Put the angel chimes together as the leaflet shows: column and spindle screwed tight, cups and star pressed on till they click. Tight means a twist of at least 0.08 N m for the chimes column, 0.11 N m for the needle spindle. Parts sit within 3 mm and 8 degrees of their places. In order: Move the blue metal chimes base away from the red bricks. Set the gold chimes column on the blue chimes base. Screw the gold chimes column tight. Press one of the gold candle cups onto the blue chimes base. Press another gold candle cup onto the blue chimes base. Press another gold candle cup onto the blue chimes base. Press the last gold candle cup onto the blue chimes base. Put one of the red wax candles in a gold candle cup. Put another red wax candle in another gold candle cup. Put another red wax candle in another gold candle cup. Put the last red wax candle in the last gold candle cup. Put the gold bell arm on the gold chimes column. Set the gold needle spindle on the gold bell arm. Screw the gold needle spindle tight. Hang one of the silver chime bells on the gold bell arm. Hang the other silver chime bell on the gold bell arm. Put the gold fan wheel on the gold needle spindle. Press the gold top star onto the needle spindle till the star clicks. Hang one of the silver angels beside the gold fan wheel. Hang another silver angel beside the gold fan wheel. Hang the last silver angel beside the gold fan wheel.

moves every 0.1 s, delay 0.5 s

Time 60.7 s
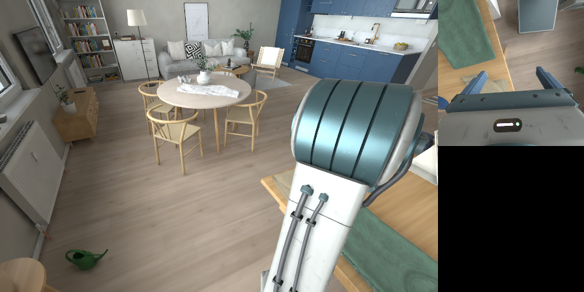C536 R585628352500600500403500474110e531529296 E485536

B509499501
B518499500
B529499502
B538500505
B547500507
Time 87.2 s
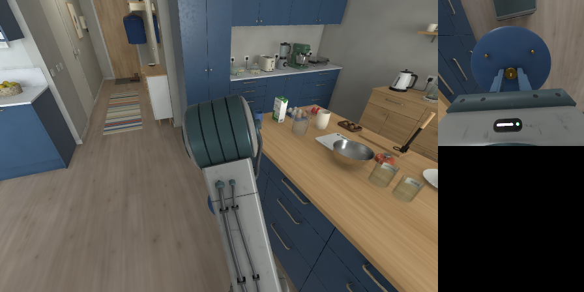C534 R508651381500600500403500475028e498538310 E480534

B527500500
B523500500
B519500500
B514500500
B509500500
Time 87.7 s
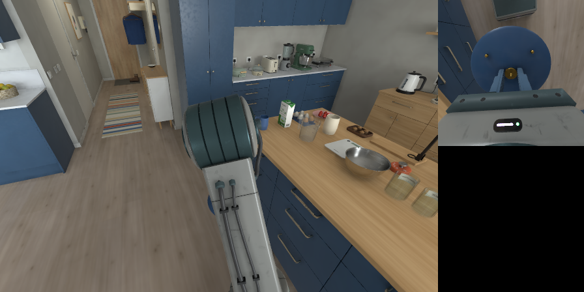C534 R508651381500600500403500475028e498538311 E480534

B505500500
B503500500
B504500500
B508500500
B514500500
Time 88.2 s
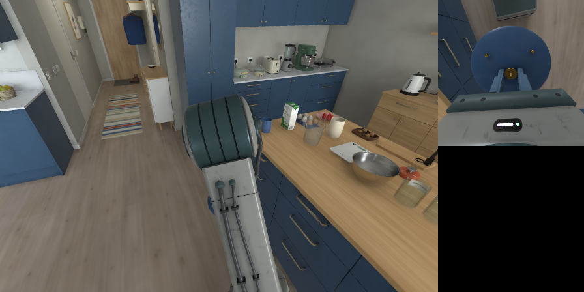C534 R508651381500600500403500475028e497538312 E480534

B519500500
B523500500
B527500500
B531500500
B536500500
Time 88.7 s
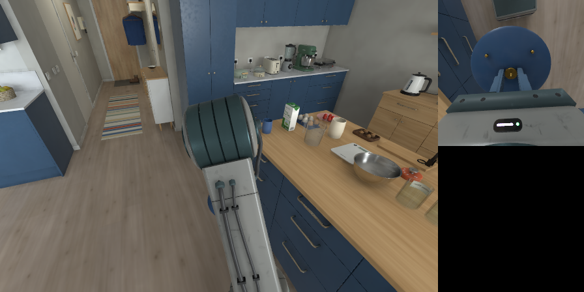C534 R508651381500600500403500475028e497538313 E480534

B540500499
B544500499
B547500499
B551500500
B554500500
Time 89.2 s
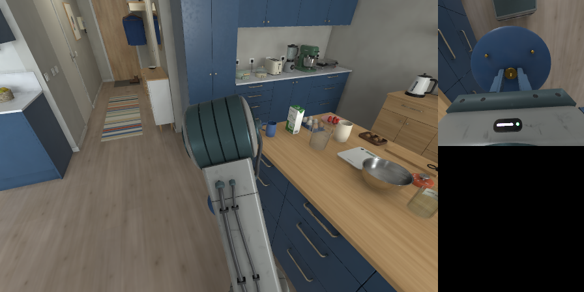C534 R508651381500600500403500475028e498538311 E480534

B558500500
B561500500
B564500499
B566500499
B569500499
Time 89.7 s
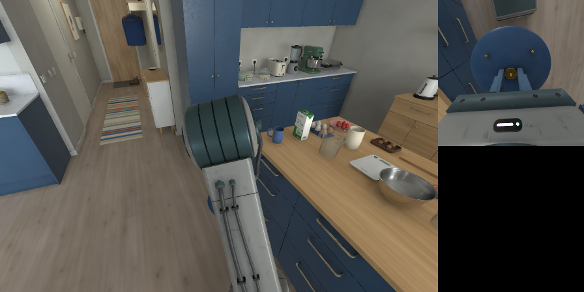C534 R508651381500600500403500475028e498538310 E480534

B571500500
B573500500
B575500500
B576500499
B577500499
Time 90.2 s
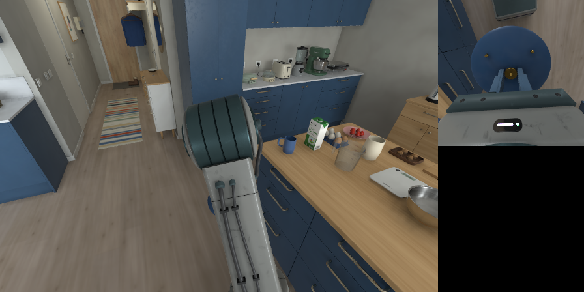C534 R508651381500600500403500475028e498538310 E480534

B578500499
B579500500
B579500500
B579500500
B579500499
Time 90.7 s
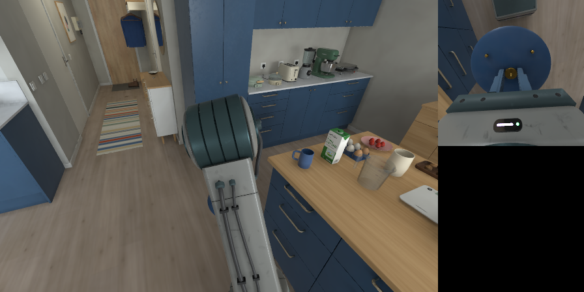C534 R508651381500600500403500475028e498538309 E480534

B579500499
B578500499
B577500500
B576500500
B574500500
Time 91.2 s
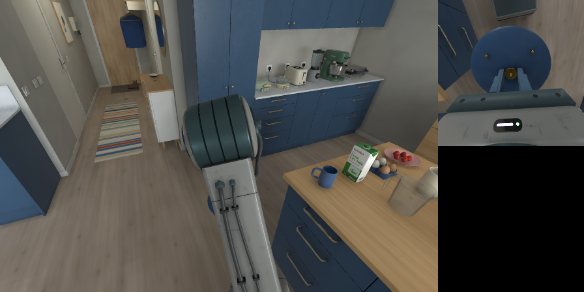C534 R508651381500600500403500475028e498538309 E480534

B572500499
B570500499
B568500499
B566500500
B563500500
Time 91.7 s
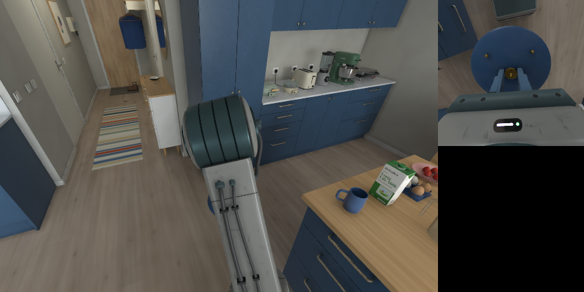C534 R508651381500600500403500475028e498538309 E480534

B560500500
B557500500
B554500500
B550500499
B546500499
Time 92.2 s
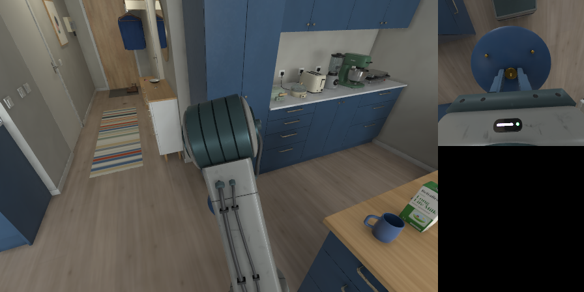C534 R508651381500600500403500475028e498538310 E480534

B542500500
B538500500
B534500500
B530500500
B526500500
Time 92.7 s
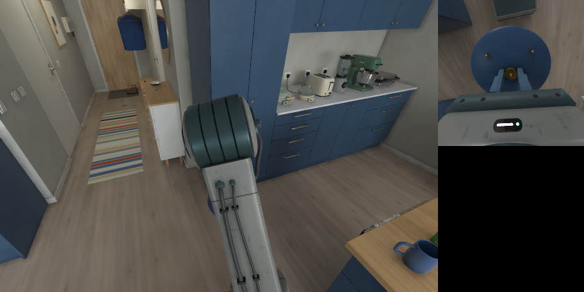C534 R508651381500600500403500475028e498538310 E480534

B522500500
B517500500
B512500500
B507500500
B504500500
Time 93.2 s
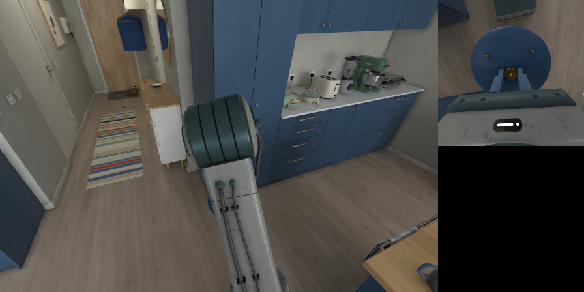C534 R508651381500600500403500475028e498538312 E480534

B503500498
B507499494
B512499488
B518499482
B523499478
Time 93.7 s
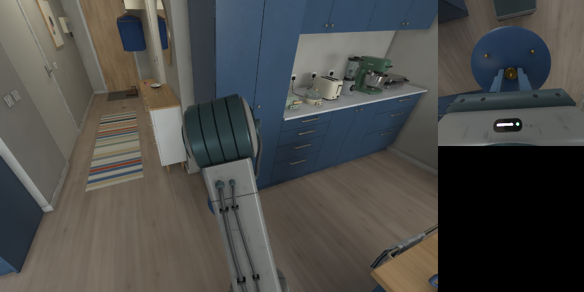C534 R508651381500600500403500475028e497538313 E480534

B529499474
B534499471
B538498466
R501497500 B542498461
B547498457
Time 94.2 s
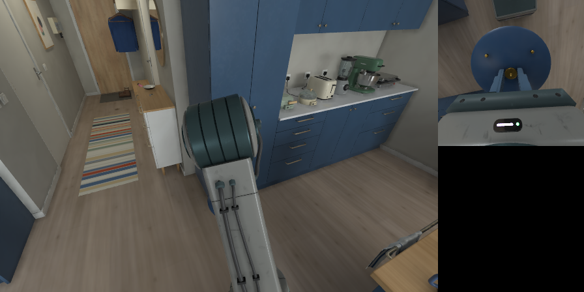C534 R508651381500600500403500475028e497538312 E480534

R501496500 B552498455
B556497450
B559497446
B562496443
B565496441
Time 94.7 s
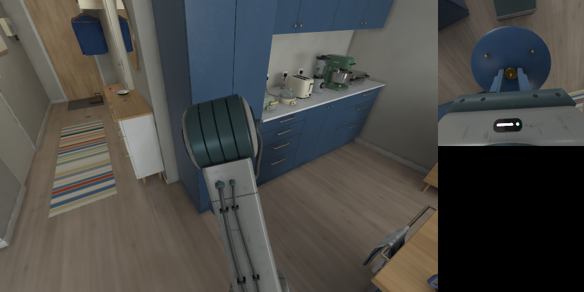C534 R508651381500600500403500475028e497538311 E480534

B568496438
B571496437
B573495433
B574495431
B576495431
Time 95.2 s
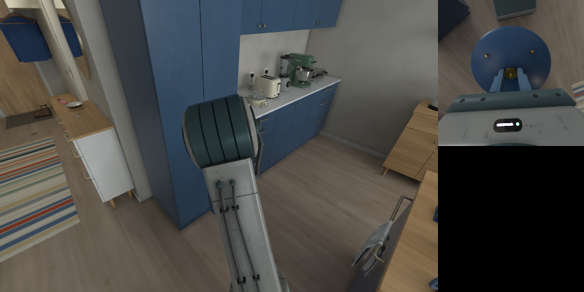C534 R508651381500600500403500475028e497538309 E480534

B577495431
R501496500 B578494429
B578494428
B578494430
B577494431
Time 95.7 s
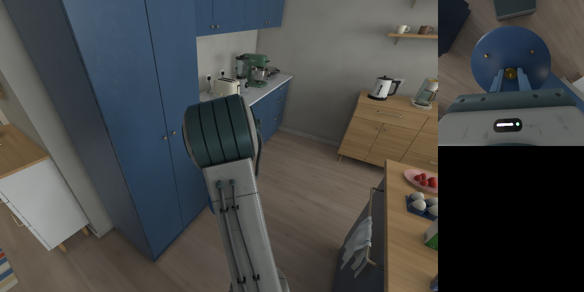C534 R508651381500600500403500475028e497538308 E480534

B576494431
B575494433
B574495435
B572495437
B570495439
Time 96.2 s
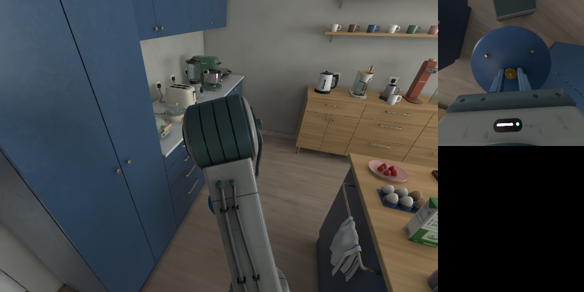C534 R508651381500600500403500475028e497538308 E480534

B567496441
B564496445
R500496499 B560496448
B557497450
B554497456
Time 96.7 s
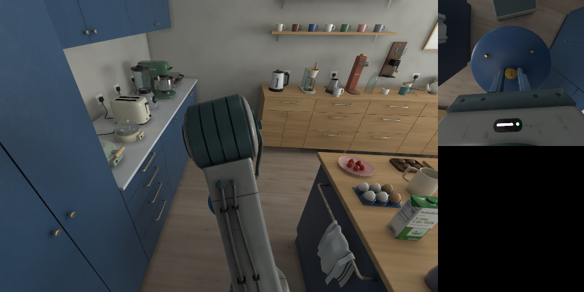C534 R508651381500600500403500475028e498538309 E480534

B550498459
R500496499 B545498462
B540499467
R500496498 B536499471
B532499476
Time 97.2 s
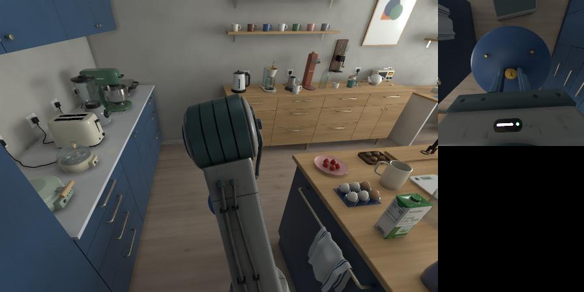C534 R508651381500600500403500475028e497538310 E480534

B527499479
B521500485
B516500490
R499495498 B511500493
B505500494
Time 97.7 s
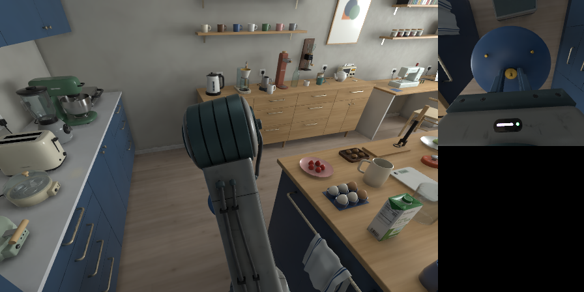C534 R508651381500600500403500475028e497538311 E480534

B506500497
B517500498
B534500499
B547500503
B553501505
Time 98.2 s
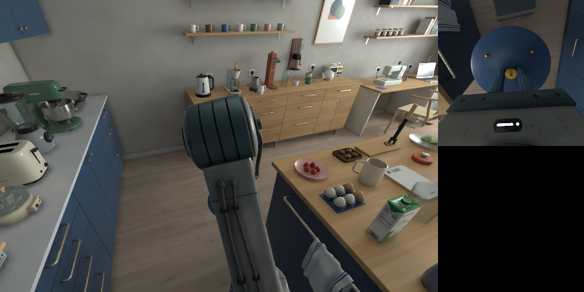C534 R508651381500600500403500475028e497538312 E480534

B551501505
B542501504
R501496499 B526501503
hold
hold
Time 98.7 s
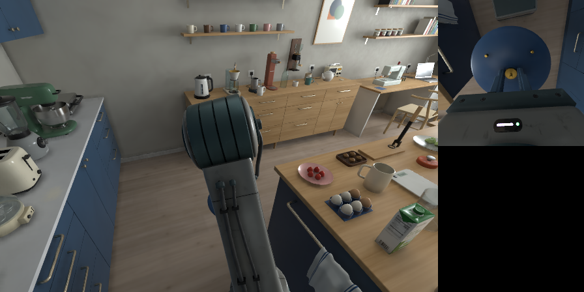C534 R508651381500600500403500475028e498538310 E480534

hold
hold
hold
hold
hold
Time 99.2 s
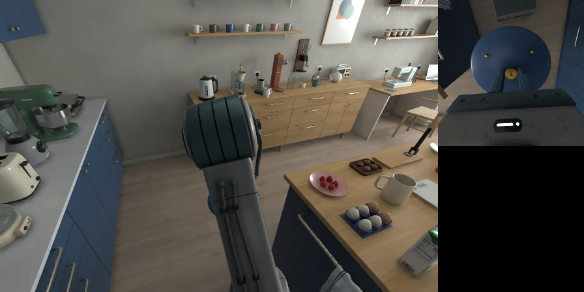C534 R508651381500600500403500475028e497538313 E480534

hold
hold
hold
B501500500
B505500500
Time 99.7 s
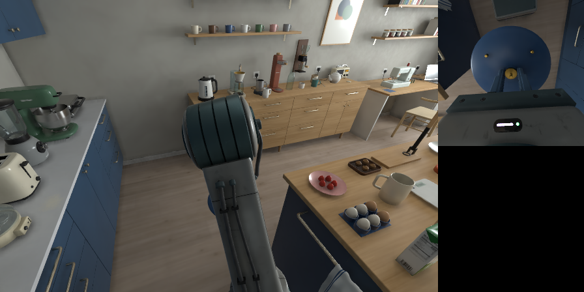C534 R508651381500600500403500475028e497538313 E480534

B512500500
B520500500
B528500500
B535500499
B541500499
B547500499
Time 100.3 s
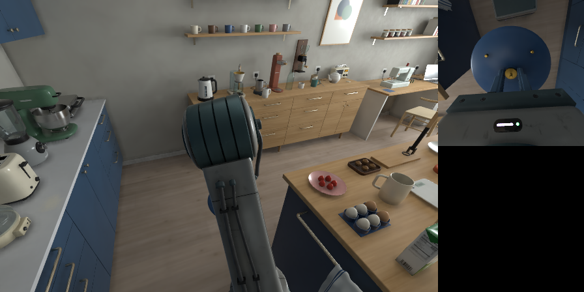C534 R508651381500600500403500475028e497538313 E480534

B553500500
B558500500
B563500500
B567500500
B570500500
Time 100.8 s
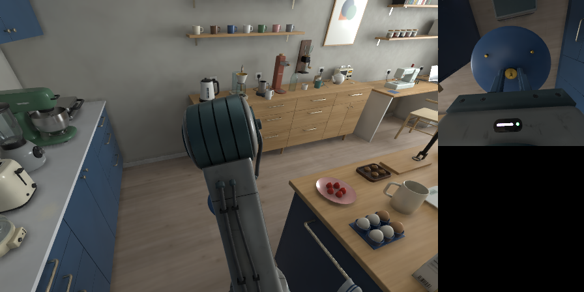C534 R508651381500600500403500475028e497538313 E480534

B572500500
B574500500
B576500500
B576500501
B575500501
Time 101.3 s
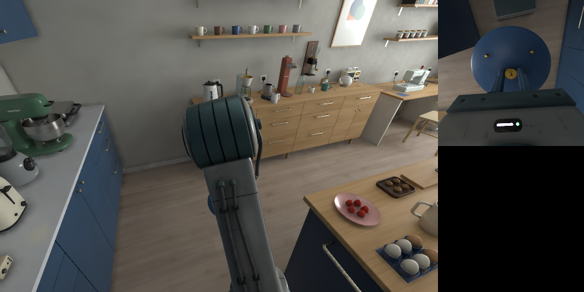C534 R508651381500600500403500475028e497538313 E480534

B574500501
B572500500
B569500500
B566500500
B562500500
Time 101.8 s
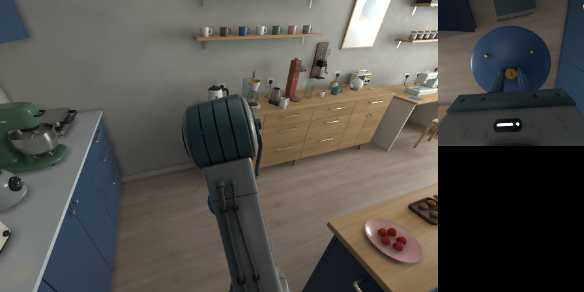C534 R508651381500600500403500475028e497538313 E480534

B557500500
B551500500
B545500501
B539500501
B532500500
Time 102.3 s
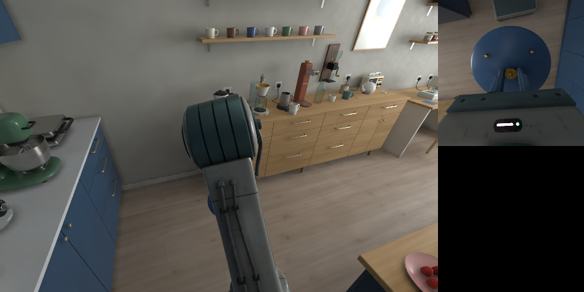C534 R508651381500600500403500475028e497538313 E480534

B525500500
B518500500
B511500500
hold
B504500497
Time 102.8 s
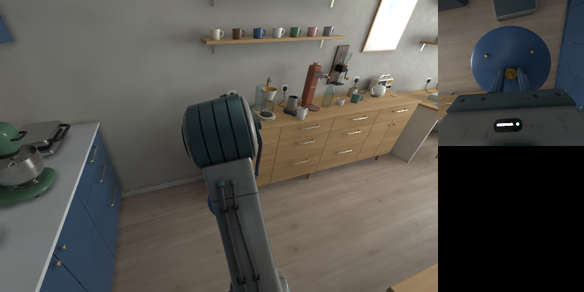C534 R508651381500600500403500475028e497538313 E480534

B508500492
B514500486
B519500480
B525499475
R501496500 B530499470
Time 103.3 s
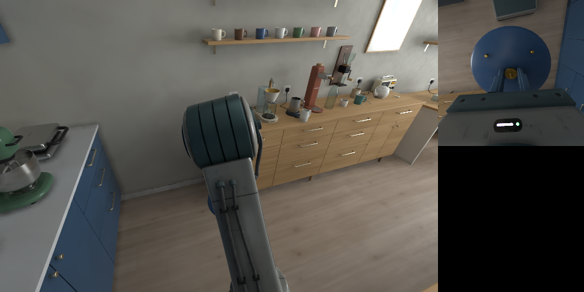C534 R508651381500600500403500475028e497538313 E480534

B535499466
B539499462
B544498456
B548498452
B552497449
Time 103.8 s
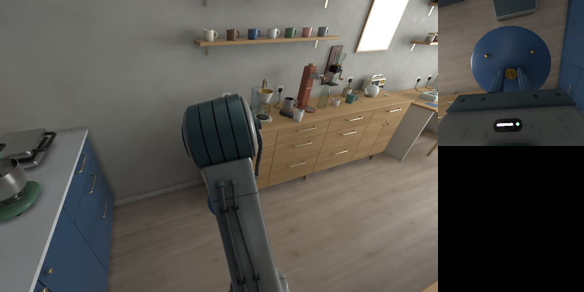C534 R508651381500600500403500475028e497538313 E480534

B556497446
R501496499 B560496442
B563496440
B566496437
B569496435
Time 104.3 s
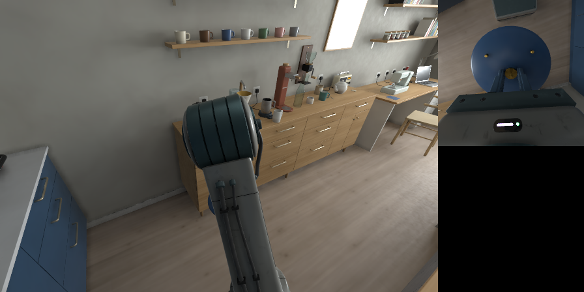C534 R508651381500600500403500475028e497538313 E480534

B571495431
B573495428
B575495428
R501496500 B577495428
B578494425
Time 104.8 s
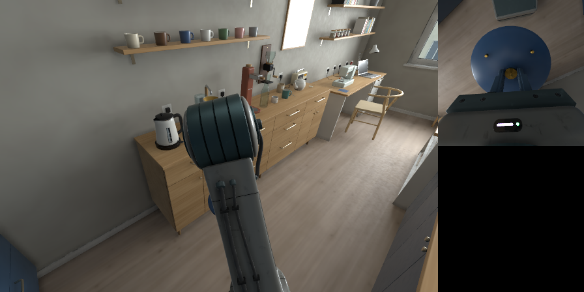C534 R508651381500600500403500475028e497538313 E480534

B578494424
B578494425
B578494426
B577494426
B576494427
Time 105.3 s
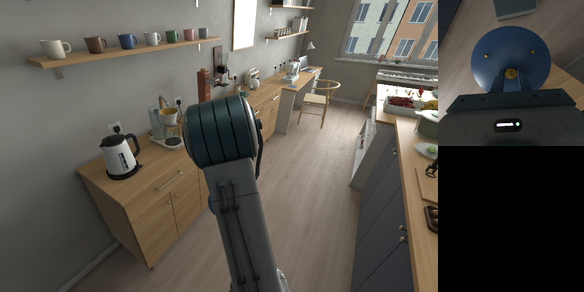C534 R508651381500600500403500475028e497538313 E480534

B575494428
R501496499 B574494430
B572495432
B570495435
B567495436
